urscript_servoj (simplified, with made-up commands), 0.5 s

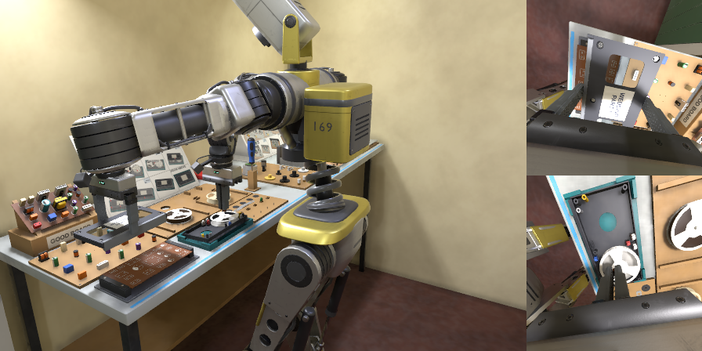R joints 90 4 -113 114 -99 69 22, 270 30 877, 0 0 -100, 100 -1 0, 4. L joints 59 85 -70 124 82 -82 -51, 326 353 931, 0 0 -100, 100 0 0, 101. Torso joints 444. Base. Camera -421 881 1304, 52 -80 -30, -84 -54 -2
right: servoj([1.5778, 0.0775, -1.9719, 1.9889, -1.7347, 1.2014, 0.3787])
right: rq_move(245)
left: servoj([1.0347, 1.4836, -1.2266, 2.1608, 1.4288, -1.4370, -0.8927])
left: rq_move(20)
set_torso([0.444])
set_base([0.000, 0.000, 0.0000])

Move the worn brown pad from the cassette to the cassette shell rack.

right: servoj([1.6710, 0.4366, -2.0643, 2.0388, -1.6961, 1.1281, 0.0445])
right: rq_move(255)
left: servoj([1.0955, 1.4885, -1.2675, 2.1655, 1.4449, -1.4507, -0.8927])
left: rq_move(35)
set_torso([0.438])
